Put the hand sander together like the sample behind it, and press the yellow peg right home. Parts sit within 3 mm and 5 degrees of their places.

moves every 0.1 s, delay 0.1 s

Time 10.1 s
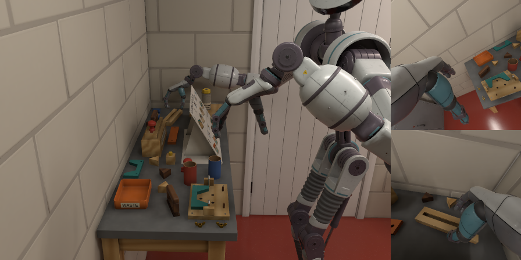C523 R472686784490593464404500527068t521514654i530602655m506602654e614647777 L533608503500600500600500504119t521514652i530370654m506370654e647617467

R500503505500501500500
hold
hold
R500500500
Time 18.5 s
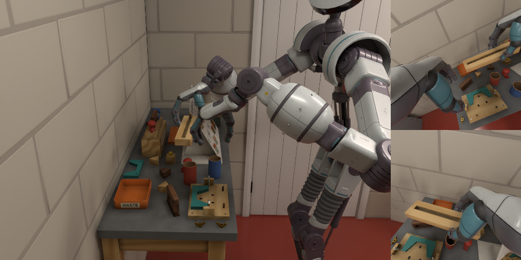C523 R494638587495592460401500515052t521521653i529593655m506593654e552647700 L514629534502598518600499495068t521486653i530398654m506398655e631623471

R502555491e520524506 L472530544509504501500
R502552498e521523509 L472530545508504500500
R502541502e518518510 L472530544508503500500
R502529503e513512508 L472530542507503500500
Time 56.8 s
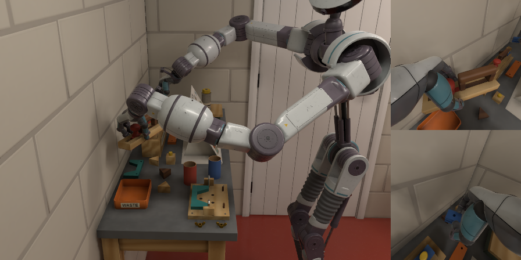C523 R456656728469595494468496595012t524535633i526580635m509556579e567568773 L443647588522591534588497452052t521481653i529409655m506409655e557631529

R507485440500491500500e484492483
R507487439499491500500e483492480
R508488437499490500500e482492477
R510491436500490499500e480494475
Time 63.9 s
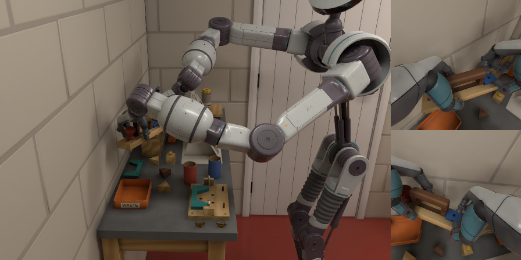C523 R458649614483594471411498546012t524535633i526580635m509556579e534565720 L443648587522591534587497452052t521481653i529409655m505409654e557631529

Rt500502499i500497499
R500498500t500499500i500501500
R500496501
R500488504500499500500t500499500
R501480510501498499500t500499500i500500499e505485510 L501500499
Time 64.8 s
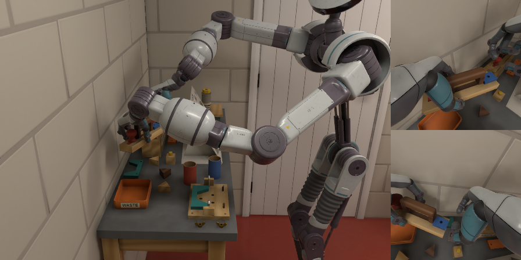C523 R459638624485595474409497541019t524530633i526585634m509555580e538557729 L445650584522591535588497453051t522481653i529409655m505409654e560633526

R505484551506493498500m500500507e523487541 L523524465501496499500
R503488552506493498500m500499506e524490541 L523527465501496499500
R503489552506493498500m500499505e524492538 L522526466501496499500
R503491548505493498500e523494534 L523526466501497499500
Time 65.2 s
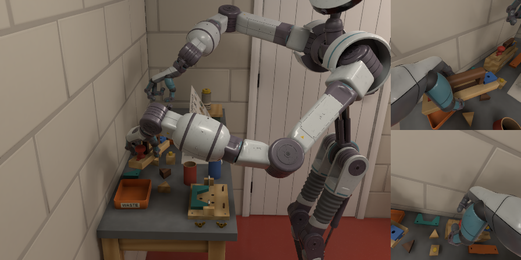C523 R462632643490597480406497533023t524528633i525588635m509555589e548552746 L453659571521591536590497457051t522481653i529409655m505409654e573641516

R503494537504495498500e518496525 L523525465501497499500
R502495525503497498500 L523525464501497499500t502467493m501511497
R501498512502498499500 L522527465501496499500
L522530467501496499500
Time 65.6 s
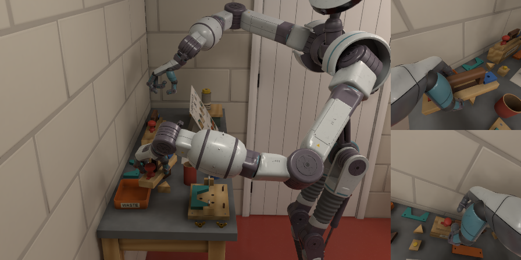C523 R463628662494599486403498524023t524528633i525588635m508554593e556550757 L463672555519590539593496463052t522481653i529409655m506409654e586646506

L523531467501497499500
L522530468501497499500
L518531474500497499500
L511531483
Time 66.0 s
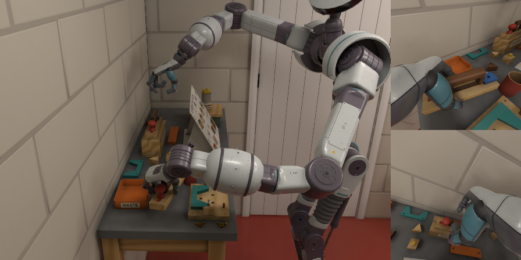C523 R463628663495599487403498523023t524528633i525588635m508554593e557550758 L472684542518590541594496467052t522481653i529409655m506409654e599650500

L505524492
L501516497500500500500
L500510499
L500506499
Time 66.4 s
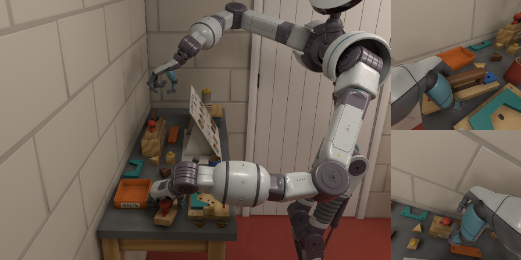C523 R463628663495599487403498523023t524528633i525588635m508554593e557550758 L476695536517590541595496469052t522481653i529409655m506409654e603653500

L500502500
hold
hold
R499500500 L500502500
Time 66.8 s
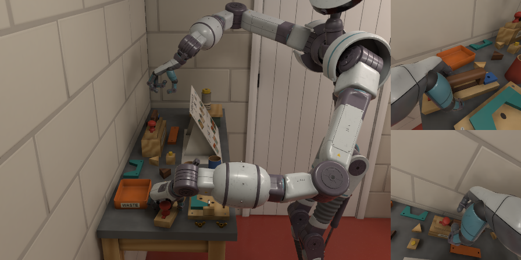C523 R464628663495599487403498523023t524528633i525588635m508554593e557550758 L476697535517590541595496469052t522481653i529409655m506409654e603653501

hold
hold
R499498499
R498498499
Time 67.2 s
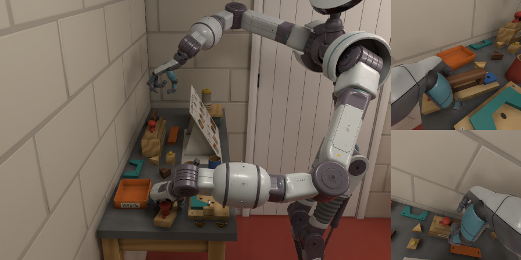C523 R463628663495599487403498523023t524528633i525588635m508554593e557550758 L475697535517590541595496469051t522481653i529409655m506409654e603653500

hold
hold
hold
L500502500t500483498i500511498m500506499
Lt500501500i500501500m500501500
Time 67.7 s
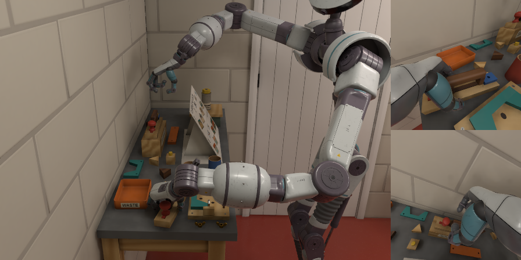C523 R463628663495599487403498523023t524528633i525588635m508554593e556550758 L475697535517590541595496469052t522481653i529409655m506409654e603653500

L500501500i500499500m500499500
hold
L499500500t500499500i500499500m500498500
L499498501i500498500
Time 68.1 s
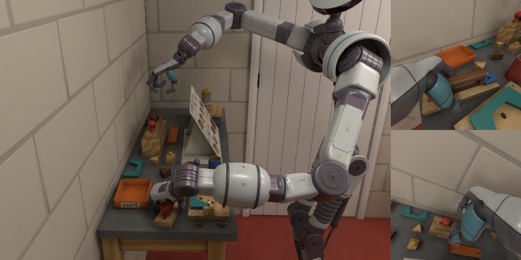C523 R463628663495599487403498523023t524528633i525588635m508554593e556550758 L476698535517590541595496469056t521485653i529408655m507409654e603653500

L499491501t500503500i500495500m500493501
L499480501t501505500i500491500m499490501
L498467500i500492500
L498461499t500500499
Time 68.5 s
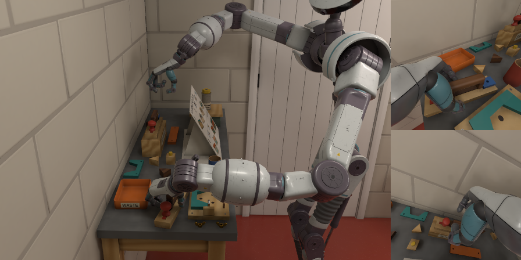C523 R463628663495599487403498523023t524528633i525588635m508554593e556550758 L475692536517590541595496469067t522488653i529401655m506400655e602652500

L499465499500500500500t500498500
L500476500
L500489500
L500496499
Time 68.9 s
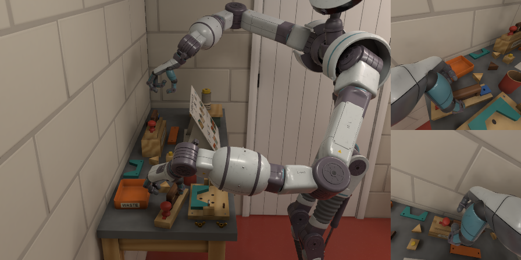C523 R463628663495599487403498523023t524528633i525588635m508554593e556550758 L475679536517590541595496469069t522487653i529398655m506398655e601648497

hold
L500500500t499499500
hold
Lt500502501i500496501m500506498
Lt500511501i497487501m500522487
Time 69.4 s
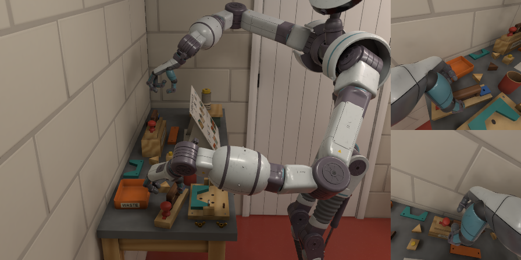C523 R463628663495599487403498523023t524528633i525588635m508554593e556550758 L475678535517590541595496469068t521486653i529398655m506398655e601647497

Lt500520500i494483500m501539467
Lt500521498i493479497m502538453
Lt500516497i497486497m500522458
Li497492498m501508474
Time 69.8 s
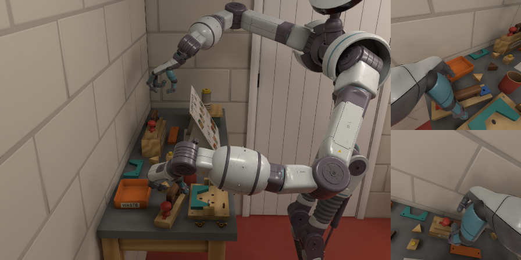C523 R463628663495599487403498523023t524528633i525588635m508554593e556550758 L475678535517590541595496469079t521508653i524375654m507442611e601647497

Li498498499
Lm501500496
hold
hold
hold
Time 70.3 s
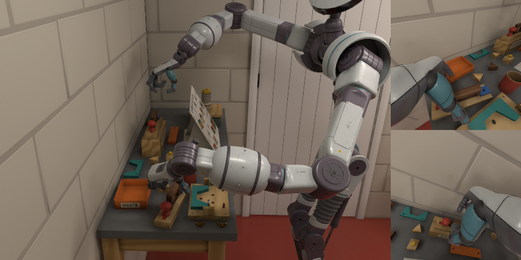C523 R463628663495599487403498523023t524528633i525588635m508554593e556550758 L475678535517590541595496469085t521514652i521371653m509445594e601647497

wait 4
L500497509498503501500t500493502i500508502
L500493520496506502500t500490502i500512502
L499489534494510503500t500488501i500513501
L498487545492513504500t500489500i500511500
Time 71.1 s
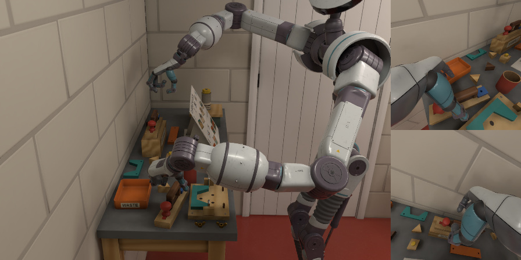C523 R463628663495599487403498523023t524528633i525588635m508554593e556550758 L475677541518591536593497464072t521506654i521381655m509445593e600647497

L498485554491516506500t500490500i500510500
L498485558491518507500t500490500i500510500
L498488560491518508500t500490499i500510493
L497492560491518508500t500490494i501510488
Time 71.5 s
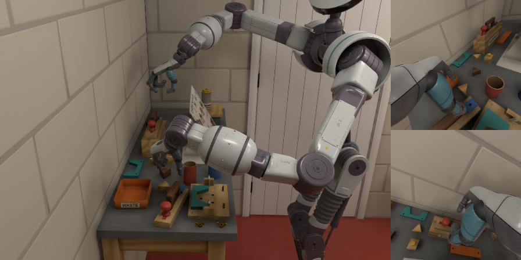C523 R463628663495599487403498523023t524528633i525588635m508554593e556550758 L474671563515597520582499443052t521493653i521395654m509445593e591647503

L497495560492519509500t502490487i503509484
L498498561493519510500t503490483i503508488
L498503561493518511500t502494487i502508493e480503523
L498507561494518511500t500494493i501509498
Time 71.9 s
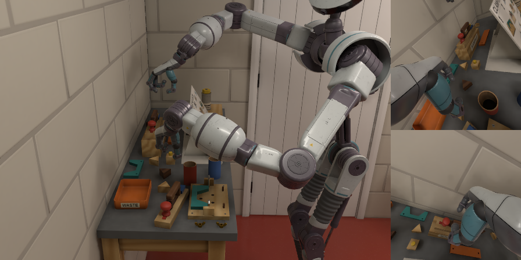C523 R463628663495599487403498523023t524528633i525588635m508554593e556550758 L473670589504600505563501422031t524478638i525409636m509445593e581647513

L498513558495518511500t500492497i501506499
L498519556496517511500t500490499i500504500
L499522554497517511500t500499500i500503499m500500498
L500522552498516511500t500501499i500501500m500500499
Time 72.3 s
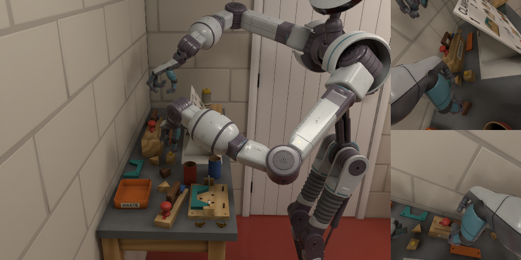C523 R463628663495599487403498523023t524528633i525588635m508554593e556550758 L472676613488599498540503409017t524469634i526416635m509445593e574650524

L499518544498513510500t500499499
L499513534499510508500t500496500m500500501
L498507522500507505500t500497500
L499505512500504503500t501495498i501507498m500500498
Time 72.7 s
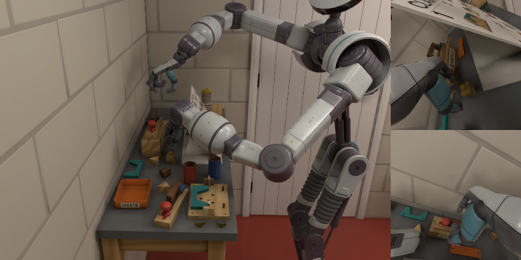C523 R463628663495599487403498523023t524528633i525588635m508554593e556550758 L471682630476597498524504403017t524468633i526417635m509445593e571654534

L500502506t500499500i500500501m499500500
Li500498501m500500501
L500500500501500500500m500500501
hold
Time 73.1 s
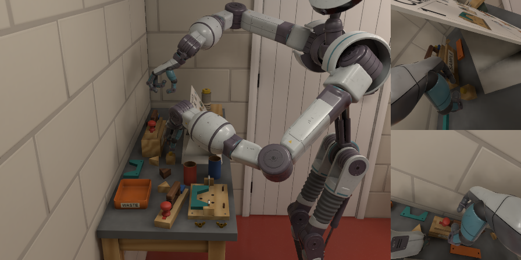C523 R463628663495599487403498523023t524528633i525588635m508554593e556550758 L471683633473596499520505402014t524466633i526418635m508446593e571655536

hold
L500507499
L500513499
L500518500
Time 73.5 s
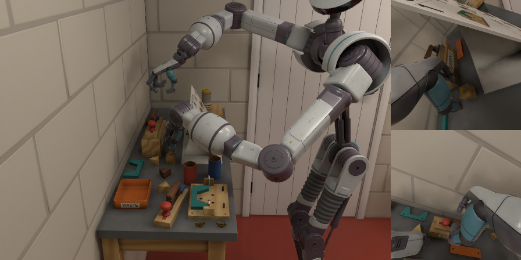C523 R463628663495599487403498523023t524528633i525588635m508554593e556550758 L471685633474596500520505402015t524466633i526417636m509445593e571655536

L499517500
L500517500
L501514501
hold
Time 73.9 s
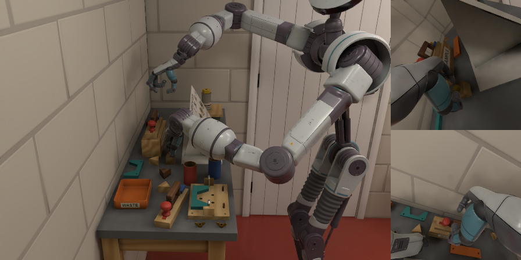C523 R463628663495599487403498523023t524528633i525588635m508554593e556550758 L471693633474596500520505402015t524466633i526417636m509445593e573657537

L500502500
hold
hold
Lt500498500i500502500
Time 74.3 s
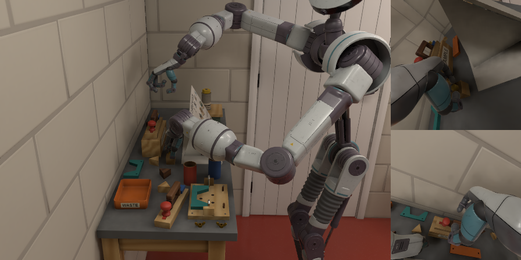C523 R463628663495599487403498523023t524528633i525588635m508554593e556550758 L471694633473596500520505402015t524466633i526417636m509445593e574658537

Lt500495500i500505500
Li500505500
Li501505500
Li501505500
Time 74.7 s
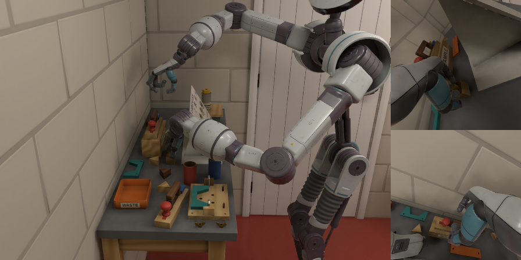C523 R463628663495599487403498523023t524528633i525588635m508554593e556550758 L471694633473596500520505402008t524462633i526422636m509445593e574658537

Lt500499500i501505500
Lt500498500i500505500
Lt500497500i500500499
Lt500499499i500502499
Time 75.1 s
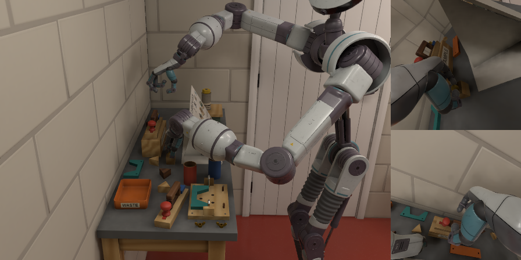C523 R463628663495599487403498523023t524528633i525588635m508554593e556550758 L471694633473596500520505402004t524461634i527426636m509445593e573658537

Lt501496497i501506497m500500497
L499498500t501492496i502510496m500501496
L499489500t500494498i501507497m500500496
L500478500t500494498i501508497m500500496
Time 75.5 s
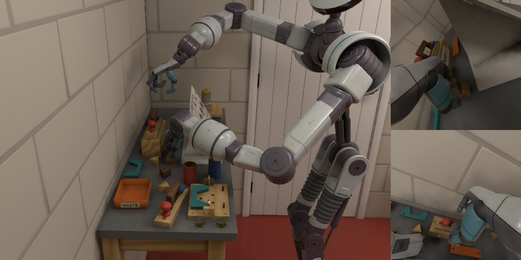C523 R463628663495599487403498523023t524528633i525588635m508554593e556550758 L471693633474596500520505402002t524459632i527427635m509446590e573658537

L500468500t501493497i501508496m500500496
L501465497t501496498i501505497m500500496
L503468480500497500500t501497499i501504498m500500496
L507476462500493499500m500500496
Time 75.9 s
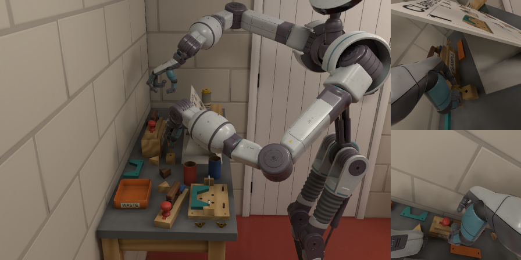C523 R463628663495599487403498523023t524528633i525588635m508554593e556550758 L471680632473596500521505402003t524460632i527428635m509446584e571654536

L510487447500490499500m500500496
L511495441500489500500t501495498i501505497
L511500441500489500500t501494498i501506497m500499498
L511502443500489500500t501493497i501507496
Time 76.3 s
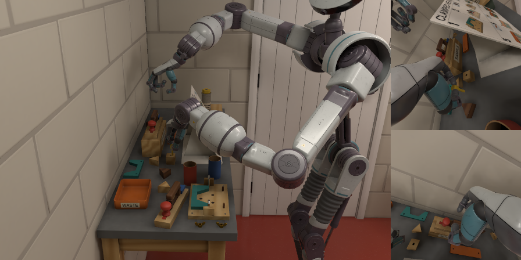C523 R463628663495599487403498523023t524528633i525588635m508554593e556550758 L475675609473596496535505406003t524460633i527428635m509445580e578652521

L510502444500489500500t501492497i501508496m500499499
L510502444500489499500t501491497i501509496
L510504442500489499500t501493497i501507496
L510506442500490500500
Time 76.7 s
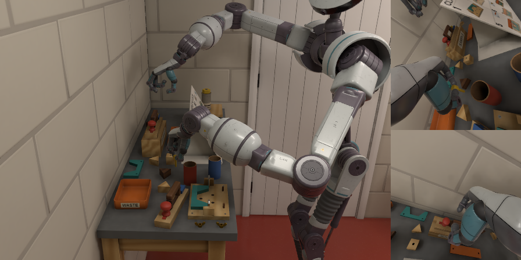C523 R463628663495599487403498523023t524528633i525588635m508554593e556550758 L478675588475596492548506412003t524460632i527428635m509444579e592651506

L509506446500491500500
L508506454499491500500
L506509471499494500500
L504513486499497500500
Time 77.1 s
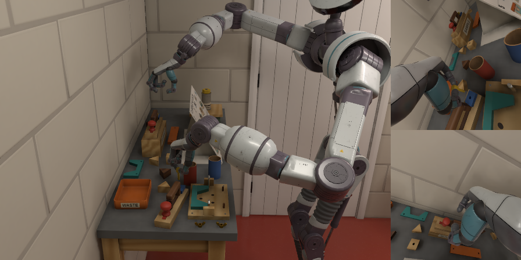C523 R463628663495599487403498523023t524528633i525588635m508554593e556550758 L482678563476596488561506421003t524460632i527428635m509444579e605647494

L501511495
L500507498
hold
hold
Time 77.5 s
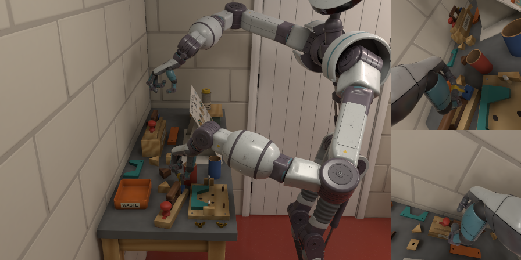C523 R463628663495599487403498523023t524528633i525588635m508554593e556550758 L483682561476596488562505422003t524460632i527428635m509444579e608648493

hold
L501502501500500501500
L501504501501500502500
L502504501501500503500
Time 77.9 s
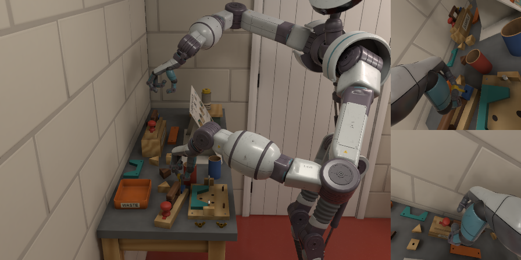C523 R463628663495599487403498523023t524528633i525588635m508554593e556550758 L483683561475596488562506422003t524460632i527428635m509444579e608648493

L502503501501500504500
hold
L501501500
hold
